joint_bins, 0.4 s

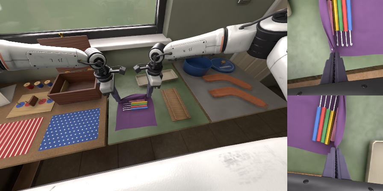R joints 102 26 -117 89 -75 63 -33, 495 -107 45, 0 10 -99, 100 0 0, 2. L joints 103 22 -118 89 -73 62 -30, 489 76 50, 0 -11 -99, -100 1 0, 2. Torso joints 306. Base. Head -10 52. Camera 144 -13 498, 61 -11 -79, -17 -98 0

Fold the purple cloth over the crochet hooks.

125 124 131 113 132 133 118 0 121 118 135 94 142 145 104 0 128 128 128 128 128 128
